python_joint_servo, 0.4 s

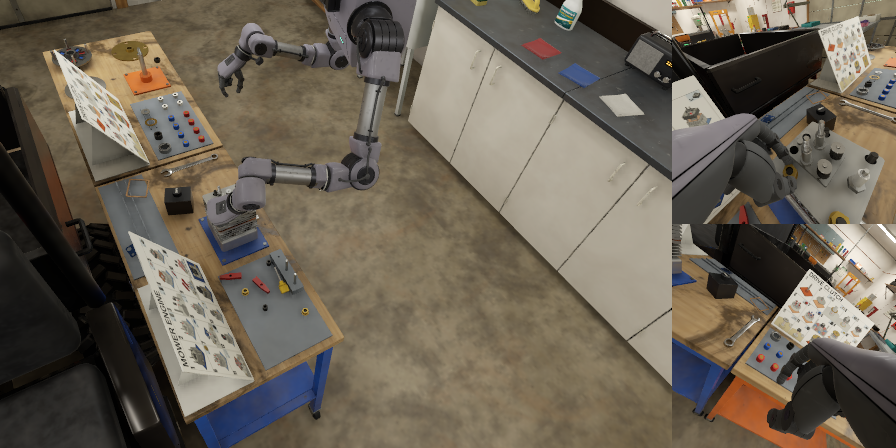R joints -16 5 125 10 -73 -7, 380 -269 158, -1 0 -100, 98 17 -1, 19, tips 15 22 124, 23 71 125, 5 43 74, -11 40 66, -27 37 60. L joints 8 28 98 52 -77 2, 489 327 173, -20 -37 -91, -97 21 13, 4, tips 14 -33 124, 22 -60 125, 5 -45 63, -12 -42 56, -28 -40 52. Torso joints 629. Base. Camera 526 1228 1256, -25 -57 -78, -95 29 9
right.servo_j([-0.279, 0.089, 2.186, 0.168, -1.269, -0.120])
right.gripper.move(0.019)
right.move_thumb(0.015, 0.022, 0.124)
right.move_index(0.023, 0.071, 0.125)
right.move_middle(0.005, 0.043, 0.074)
right.move_ring(-0.011, 0.040, 0.066)
right.move_little(-0.027, 0.037, 0.060)
left.servo_j([0.139, 0.487, 1.713, 0.913, -1.339, 0.027])
left.gripper.move(0.004)
left.move_thumb(0.014, -0.033, 0.124)
left.move_index(0.022, -0.060, 0.125)
left.move_middle(0.005, -0.045, 0.063)
left.move_ring(-0.012, -0.042, 0.056)
left.move_little(-0.028, -0.040, 0.052)
torso.move(0.629)
base.move(0.000, 0.000, 0.000)

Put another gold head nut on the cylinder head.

right.servo_j([-0.279, 0.088, 2.185, 0.168, -1.268, -0.120])
right.move_index(0.022, 0.071, 0.125)
right.move_ring(-0.011, 0.040, 0.065)
right.move_little(-0.027, 0.038, 0.060)
left.servo_j([0.141, 0.489, 1.713, 0.916, -1.341, 0.028])
left.gripper.move(0.008)
left.move_thumb(0.015, -0.030, 0.124)
left.move_index(0.022, -0.064, 0.125)
left.move_ring(-0.012, -0.043, 0.056)
left.move_little(-0.027, -0.040, 0.051)
